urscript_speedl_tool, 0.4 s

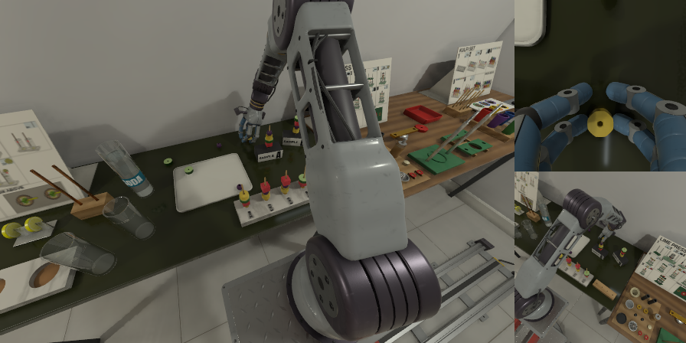R -52 498 652, -31 94 -14, -42 0 91, 13, tips 18 -15 146, 18 14 145, -18 19 146, -18 -19 146. Base. Head -21 48. Camera 519, 0 75 66, 100 0 0

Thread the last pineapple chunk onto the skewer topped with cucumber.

speedl(in_tool([0.040, 0.005, -0.119, 0.00, 0.00, 0.00]), a=5)
rq_move(218)
set_thumb([0.000, -0.008, 0.003])
set_index([0.000, 0.011, 0.006])
set_middle([0.000, 0.008, 0.006])
set_ring([0.000, -0.010, 0.006])
set_base([0.000, 0.000, 0.000])
set_head([0.00, 0.00])
